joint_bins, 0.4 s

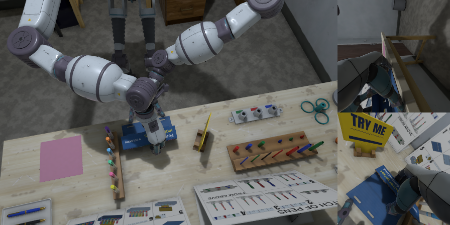R joints 109 11 -84 81 59 -80 40, 793 141 69, -17 -24 -96, 86 44 -26, 70, tips 21 13 153, 30 103 154, 6 103 154. L joints -55 131 48 127 -16 -45 43, 680 115 12, 81 16 -57, -20 98 0, 85, tips 20 14 151, 21 -129 153, 8 -54 93. Torso joints 399. Base. Camera 1138 203 987, -44 1 -90, 1 100 1

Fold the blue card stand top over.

128 128 128 128 128 128 128 150 128 128 128 128 128 128 128 128 128 128 128 128 128 128 128 128 182 129 127 129 128 128 128 128 128 128 128 128 128 128
